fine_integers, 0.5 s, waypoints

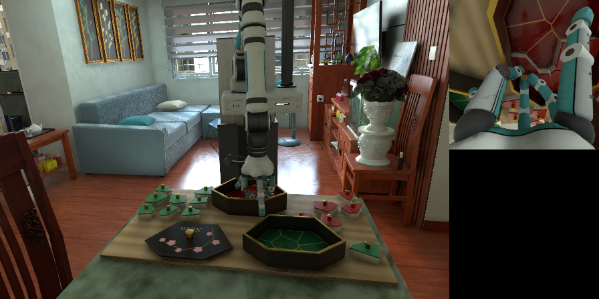R 489 10 64, 0 0 -100, -34 94 0, 10, tips 0 -13 147, 102 -33 139, 8 11 147, -7 10 147, -102 -33 139. Base. Camera 1360 -49 514, -95 -5 -31, -3 100 -5
48891,974,6357,5465,-30933,42,1009,0,-1295,14692,10170,-3276,13868,828,1100,14655,-691,1033,14707,-10172,-3291,13863,0,0,0

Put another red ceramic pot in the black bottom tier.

48878,1016,6371,5326,-30929,-82,1177,0,-1393,14691,10270,-3276,13868,944,1167,14684,-747,1142,14711,-10272,-3291,13863,-3,-10,0
